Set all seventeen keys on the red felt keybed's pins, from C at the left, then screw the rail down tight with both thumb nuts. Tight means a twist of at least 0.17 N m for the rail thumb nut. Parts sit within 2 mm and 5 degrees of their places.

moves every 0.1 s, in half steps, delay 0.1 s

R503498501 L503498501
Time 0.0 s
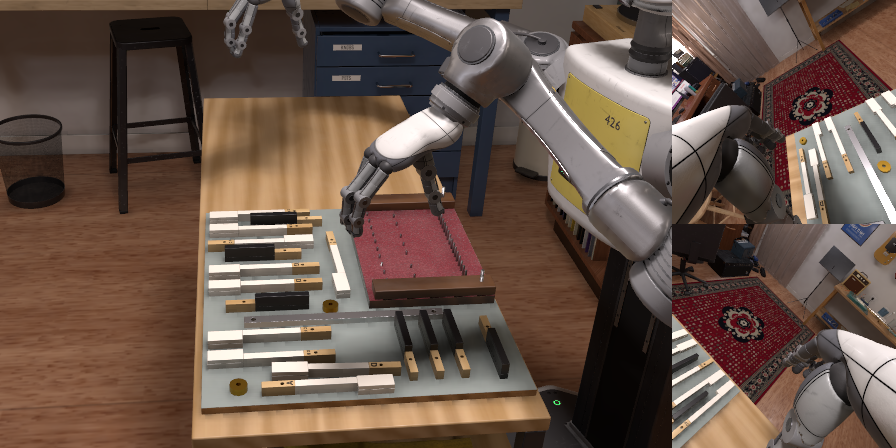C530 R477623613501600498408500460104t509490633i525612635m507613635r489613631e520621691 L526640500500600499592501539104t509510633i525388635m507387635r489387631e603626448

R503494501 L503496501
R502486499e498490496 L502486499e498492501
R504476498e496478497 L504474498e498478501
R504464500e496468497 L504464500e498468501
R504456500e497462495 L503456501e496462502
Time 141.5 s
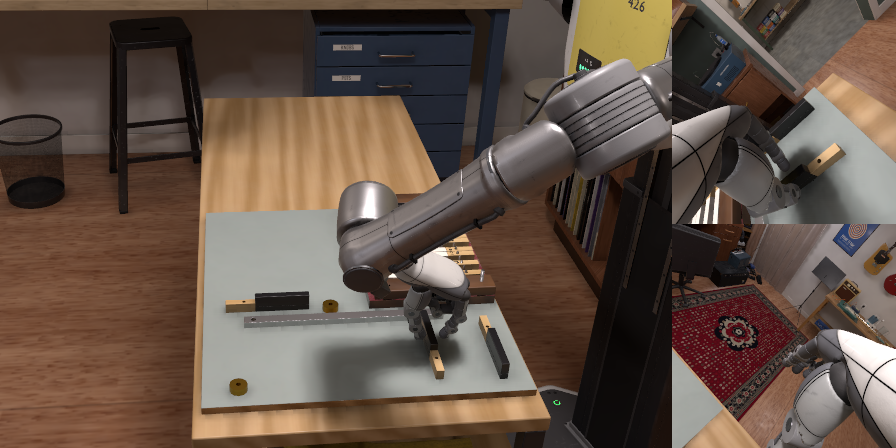C530 R477576613501600498408500460104t509490633i525612635m507613635r489613631e520574692 L541691503498598518401501487008t516467634i516431636m506453580r489456571e578590465

Li501506500
Lt501496500i501507500
Lt501496500i501506500
Lt500498499i500504498
Lt501492497i501508496m500500498r500500498
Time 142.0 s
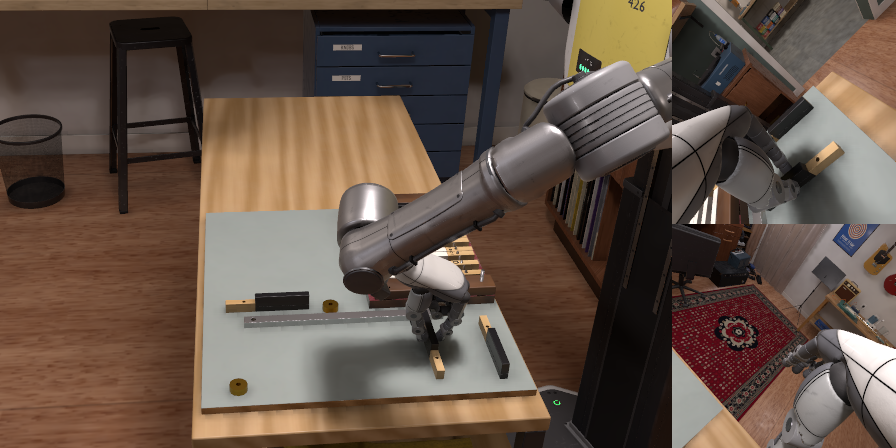C530 R477576613501600498408500460104t509490633i525612635m507613635r489613631e520574692 L541692503498598518401501487001t516463635i517438637m506453580r489456571e577590465

Lt501487495i502512495m501500496r500500497
Lt501486496r500500497
L504492498t501487496m500500497r500500497
L504482498t501488496m500500497r500500497
L503462501t501488496m500500497r500500497
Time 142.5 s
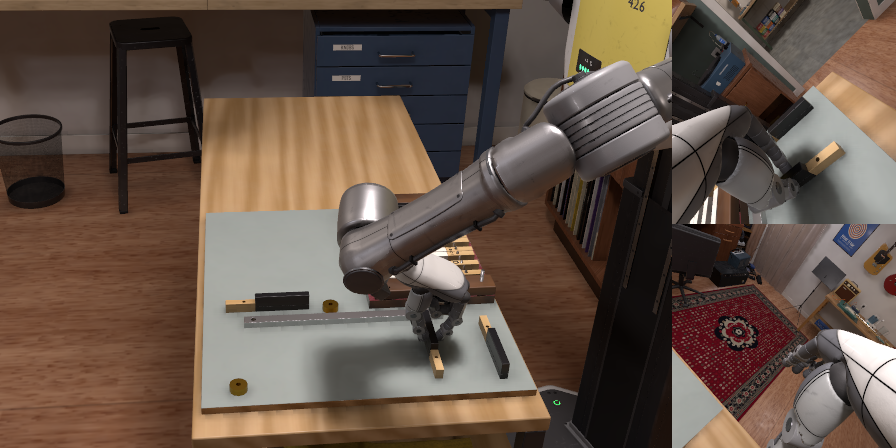C530 R477576613501600498408500460104t509490633i525612635m507613635r489613631e520574692 L541692503498598518401501487000t517461634i518439636m507453576r489456568e578590465

L502442504500498500500t501488496m500500497r500500497
L506434522500482500500t501489496i502513495m500500497r500499497
L508440545500466500500t501489496m500500497r500499497
L510464564501450497500t501489496m500500497r500499497
L508488580502440499500t501488496i501512496m500500497r500499498
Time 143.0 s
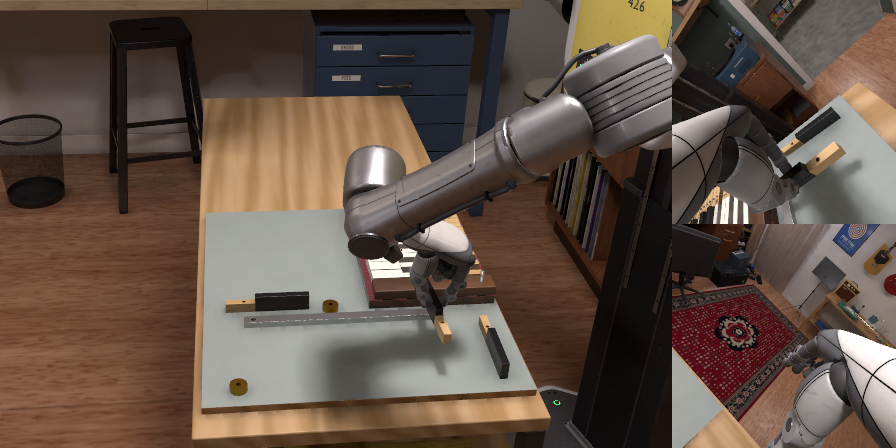C530 R477576613501600498408500460104t509490633i525612635m507613635r489613631e520574692 L541678508495598517403500474000t517461634i518439635m507453571r489456563e581581462

L511500585504436498500t501488496m500499498e511506490
L509500586504434500500t501488496m500499498r500498499
L510498584504434500500t501488496
L510496584505434502500t501488496
L511498585506434504500t501488496
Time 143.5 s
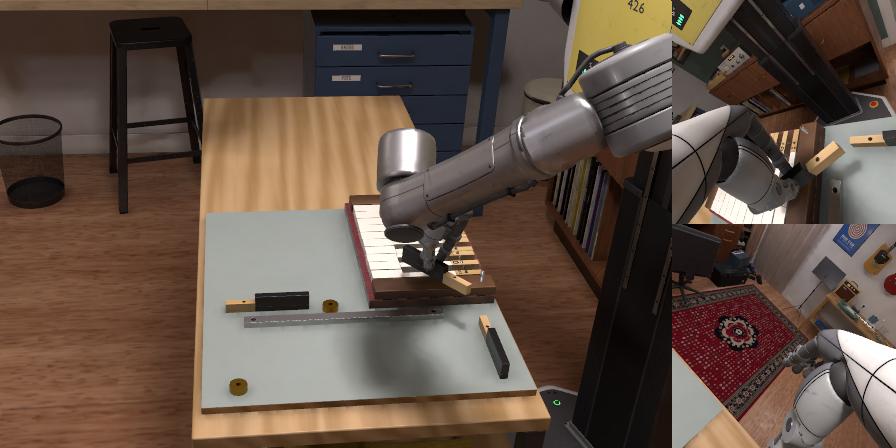C530 R477576613501600498408500460104t509490633i525612635m507613635r489613631e520574691 L543677529487598512434501425000t517462634i517439636m507452568r489453560e584581460

L511500585506434504500t501488496
L511502585506434504500t501488496
L511502585504436505500t501488496
L509502577504444505500t501488496
L508506565504452503500t501488496
